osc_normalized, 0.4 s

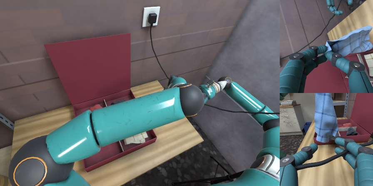R 471 -291 908, 12 97 -21, 99 -12 0, 36, tips 0 -27 146, 12 26 147, -12 26 147. L 483 -134 1067, 57 -52 -63, -47 42 -78, 0, tips 0 6 143, 12 -6 145, -12 -6 145. Base. Camera 252 191 1447, 53 -39 -75, -51 -85 8

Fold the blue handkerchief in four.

[0.019, 0.060, 0.066, 0.278, -0.024, 0.047, 0.43, 0.000, 0.000, 0.000, 0.000, 0.000, 0.000, 0.000, 0.000, 0.000, 0.012, 0.002, 0.351, -0.062, -0.058, -0.216, 0.99, 0.000, 0.000, 0.000, 0.000, 0.000, 0.000, 0.000, 0.000, 0.000, 0.000, 0.000, 0.000]
